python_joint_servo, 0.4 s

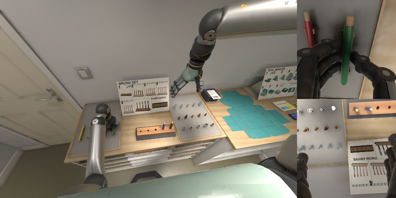R joints -38 140 45 112 -69 32 62, 494 -267 377, 0 0 -100, 0 100 0, 126, tips 0 -75 145, 23 74 147, 0 74 147, -23 74 147. L joints 9 -5 4 96 -19 -105 105, 515 208 35, 1 -1 -100, 1 -100 1, 8, tips 0 13 145, 23 -12 147, 0 -13 147, -23 -13 147. Torso joints 886. Base. Head -8 48. Camera 133 -12 750, 66 -9 -75, -14 -99 0
right.servo_j([-0.671, 2.441, 0.784, 1.953, -1.209, 0.551, 1.086])
right.gripper.move(0.126)
right.move_thumb(0.000, -0.075, 0.145)
right.move_index(0.023, 0.074, 0.147)
right.move_middle(0.000, 0.074, 0.147)
right.move_ring(-0.023, 0.074, 0.147)
left.servo_j([0.166, -0.080, 0.070, 1.678, -0.326, -1.835, 1.836])
left.gripper.move(0.008)
left.move_thumb(0.000, 0.013, 0.145)
left.move_index(0.023, -0.012, 0.147)
left.move_middle(0.000, -0.013, 0.147)
left.move_ring(-0.023, -0.013, 0.147)
torso.move(0.886)
base.move(0.000, 0.000, 0.000)
head.move(-0.140, 0.839)

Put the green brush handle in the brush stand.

left.servo_j([0.056, -0.035, 0.016, 1.861, -0.328, -1.686, 1.881])
left.gripper.move(0.000)
left.move_thumb(0.000, -0.001, 0.139)
left.move_index(0.023, -0.004, 0.144)
left.move_middle(0.000, -0.006, 0.145)
left.move_ring(-0.023, -0.006, 0.145)
